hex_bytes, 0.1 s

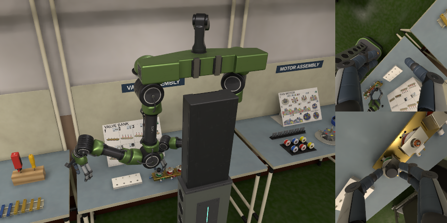R -66 1217 1431, 8 100 -3, 89 -9 -44, 35, tips 0 -27 146, 12 25 146, -12 25 147. L -445 974 1099, 0 100 0, -79 0 61, 60, tips 0 39 145, 12 -38 146, -12 -38 147. Base. Camera 2111, 0 48 88, 100 0 0

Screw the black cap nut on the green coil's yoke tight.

800800800800800800B8780080080080080080080080080080080080080080080085A800800800800800800800800800800800800
